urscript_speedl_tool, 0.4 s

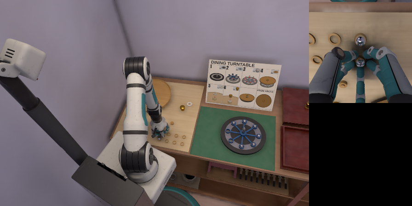R -182 1332 814, 0 100 0, -33 0 95, 27, tips 0 -21 147, 21 -7 146, 13 18 147, -13 18 146, -21 -7 146. Base. Camera 1352, -13 78 62, 99 17 0

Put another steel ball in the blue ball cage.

speedl(in_tool([0.000, 0.000, 0.000, 0.00, 0.00, 0.00]), a=5)
rq_move(250)
set_thumb([0.000, 0.003, -0.002])
set_index([-0.007, 0.003, -0.001])
set_middle([-0.005, -0.006, 0.001])
set_ring([0.005, -0.006, 0.001])
set_little([0.009, 0.002, 0.001])
set_base([0.000, 0.000, 0.000])
